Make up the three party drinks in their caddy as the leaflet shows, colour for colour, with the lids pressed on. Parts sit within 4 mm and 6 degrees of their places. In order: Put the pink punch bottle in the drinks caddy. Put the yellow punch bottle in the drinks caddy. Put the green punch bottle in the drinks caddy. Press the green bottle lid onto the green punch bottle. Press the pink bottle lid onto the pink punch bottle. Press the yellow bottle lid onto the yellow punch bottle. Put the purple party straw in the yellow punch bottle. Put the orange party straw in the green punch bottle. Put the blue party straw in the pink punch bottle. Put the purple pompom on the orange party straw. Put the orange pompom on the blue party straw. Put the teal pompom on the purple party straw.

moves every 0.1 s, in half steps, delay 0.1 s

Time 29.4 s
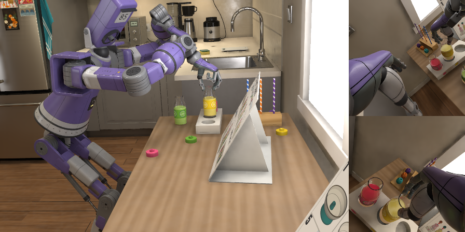C517 R531605671500600500600500508031t515522625i524568626m506567625r490543556e460582616 L503574728501600500404501528096t515512623i521394624m504394625r487393622e481572794

R499504498503500501500
R499508498505500502500
R500508500506500500500
R500510500
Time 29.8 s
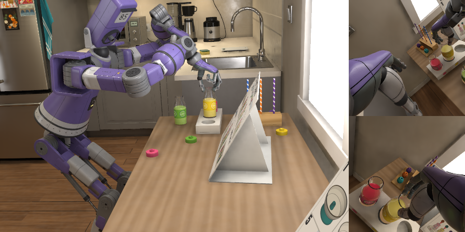C517 R531606671499600503600500508031t515522625i524568626m506567625r490543556e459583615 L503574728501600500404501528096t515512623i521394624m504394625r487393622e481572794

R500510500
R500510500
R501510502
R500508500
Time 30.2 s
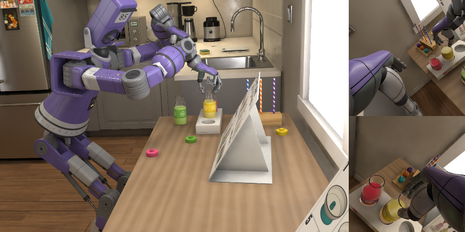C517 R531609671500600504600500508031t515522625i524568626m506567625r490543556e459585614 L503574728501600500404501528096t515512623i521394624m504394625r487393622e481572794

R498510501
R497510499
R497510499
R497508499
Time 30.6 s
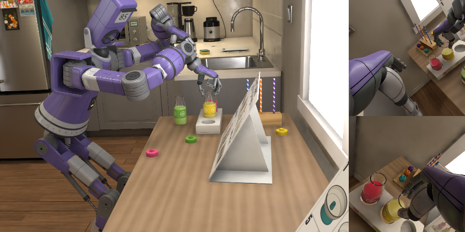C517 R531611671500600504600500508031t515522625i524568626m506567625r490543556e458586614 L503574728501600500404501528096t515512623i521394624m504394625r487393622e481572794

R498510501
R500510500
R500510500
R500508500
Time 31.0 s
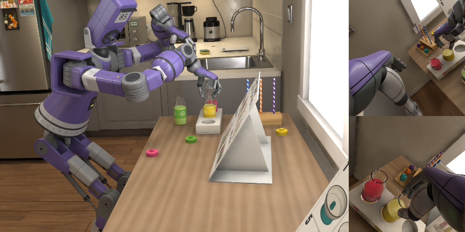C517 R531614671500600504600499508031t515522625i524568626m506567625r490543556e458588613 L503574728501600500404501528096t515512623i521394624m504394625r487393622e481572794

R501508502
R500498500
hold
hold
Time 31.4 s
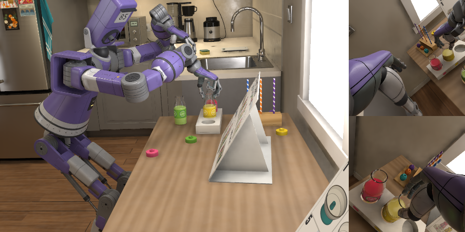C517 R531614671500600504600500508031t515522624i524568626m506568625r490543556e458588613 L503574728501600500404501528096t515512623i521394624m504394625r487393622e481572794

hold
hold
hold
R501500502t502519495i499490497m500492497
